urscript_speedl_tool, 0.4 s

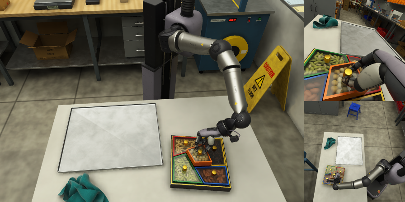R 191 808 503, -27 85 -46, -90 -5 44, 6, tips 14 25 104, 14 49 106, 6 38 53, -9 36 47. Base. Camera 894, 0 72 69, 100 0 0

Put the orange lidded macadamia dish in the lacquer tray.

speedl(in_tool([-0.013, -0.001, 0.020, 0.00, 0.00, 0.00]), a=5)
rq_move(255)
set_thumb([0.000, 0.000, 0.000])
set_index([0.000, 0.000, 0.000])
set_middle([0.000, 0.000, 0.000])
set_ring([0.000, 0.000, 0.000])
set_base([0.000, 0.000, 0.000])
